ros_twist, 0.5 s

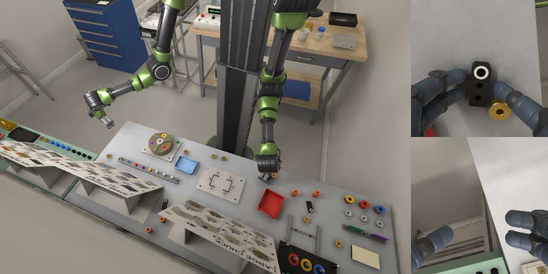R 486 -553 951, 0 0 -100, 9 100 0, 50, tips 0 -34 131, 12 33 132, -12 33 132. L 299 360 867, 0 1 -100, -98 21 0, 30, tips 0 24 145, 12 -23 146, -12 -23 146. Base. Camera 798 337 1808, -48 -32 -81, -50 86 -4

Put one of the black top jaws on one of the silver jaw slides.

right_twist: {linear: {x: 0.000, y: 0.000, z: 0.000}, angular: {x: 0.00, y: 0.00, z: 0.00}}
right_gripper: {position: 0.050}
right_thumb: {thumb_x: 0.000, thumb_y: 0.000, thumb_z: 0.000}
right_index: {index_x: 0.000, index_y: 0.000, index_z: 0.000}
right_middle: {middle_x: 0.000, middle_y: 0.000, middle_z: 0.000}
left_twist: {linear: {x: 0.000, y: 0.000, z: 0.002}, angular: {x: 0.00, y: 0.00, z: 0.00}}
left_gripper: {position: 0.010}
left_thumb: {thumb_x: 0.000, thumb_y: -0.027, thumb_z: -0.009}
left_index: {index_x: 0.000, index_y: 0.017, index_z: -0.004}
left_middle: {middle_x: 0.000, middle_y: 0.020, middle_z: -0.006}
cmd_vel: {linear: {x: 0.000, y: 0.000}, angular: {z: 0.000}}
